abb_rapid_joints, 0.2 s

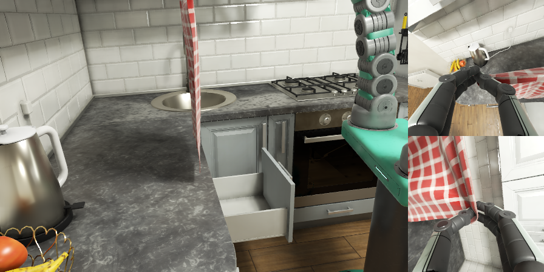R joints -6 4 4 18 31 11 -32, 758 -89 1407, 86 41 -31, 35 -3 94, 0, tips 0 -8 146, 12 6 148, -12 4 147. L joints -38 3 10 14 116 -25 -71, 691 226 1407, 75 36 -56, 15 -91 -38, 0, tips 0 4 146, 12 -1 147, -12 -6 149. Camera 598 1085 1324, 11 -93 -36, -99 -9 -6
T_ROB_R: MoveAbsJ [-6.5,3.5,4.3,17.9,31.1,11.2,-31.6], vmax, fine, tool0;
T_ROB_R: g_MoveTo 0.0;
T_ROB_R: Set_thumb [0.0,-7.9,146.2];
T_ROB_R: Set_index [11.5,5.5,147.6];
T_ROB_R: Set_middle [-11.5,4.0,147.2];
T_ROB_L: MoveAbsJ [-37.7,2.6,10.2,13.7,116.3,-25.4,-71.3], vmax, fine, tool0;
T_ROB_L: g_MoveTo 0.0;
T_ROB_L: Set_thumb [0.0,4.0,146.2];
T_ROB_L: Set_index [11.5,-1.5,146.9];
T_ROB_L: Set_middle [-11.5,-6.4,148.6];

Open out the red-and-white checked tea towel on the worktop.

T_ROB_R: Set_thumb [0.0,5.9,139.7];
T_ROB_R: Set_index [11.5,-6.3,142.2];
T_ROB_R: Set_middle [-11.5,-5.7,142.8];
T_ROB_L: Set_thumb [0.0,-9.3,140.1];
T_ROB_L: Set_index [11.5,7.8,142.8];
T_ROB_L: Set_middle [-11.5,6.9,142.8];
